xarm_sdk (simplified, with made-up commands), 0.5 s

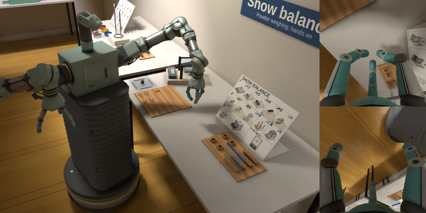R 338 -329 273, 0 0 -100, 0 100 0, 142, tips 0 -82 147, 71 41 147, -71 41 147. L 457 415 150, -2 1 -100, 13 99 1, 22, tips 0 19 147, 17 -10 146, -16 -10 146. Base. Camera 1332 -607 1029, -62 53 -58, 64 77 2
right.set_servo_cartesian([338.5, -329.0, 272.8, -179.9, -0.2, 179.8])
right.set_gripper_position(850)
right.move_thumb(0.0, -81.8, 146.7)
right.move_index(70.7, 40.8, 146.7)
right.move_middle(-70.7, 40.8, 146.7)
left.set_servo_cartesian([456.8, 415.1, 150.1, 179.6, -1.0, 172.7])
left.set_gripper_position(131)
left.move_thumb(0.0, 18.6, 146.8)
left.move_index(16.7, -9.7, 146.4)
left.move_middle(-16.5, -9.6, 146.3)
base.move(0.0, 0.0, 0.0)

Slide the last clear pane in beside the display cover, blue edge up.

right.set_servo_cartesian([337.9, -329.3, 272.9, -180.0, -0.1, 179.8])
left.set_servo_cartesian([497.7, 375.6, 147.9, 179.9, 0.0, 165.6])
left.set_gripper_position(132)
left.move_thumb(0.0, 18.7, 146.8)
left.move_index(16.8, -9.7, 146.3)
left.move_middle(-16.6, -9.5, 146.3)
base.move(0.1, -0.1, 0.0)
